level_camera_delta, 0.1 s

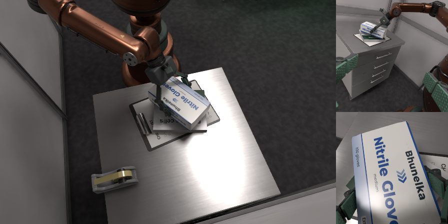R 36 760 445, 43 82 -37, -66 0 -75, 119. L 250 560 1072, -54 33 -77, -82 -4 57, 138. Camera 839, -1 88 47, 100 1 0

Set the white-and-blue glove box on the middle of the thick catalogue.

R503498498499479499492 L500500500
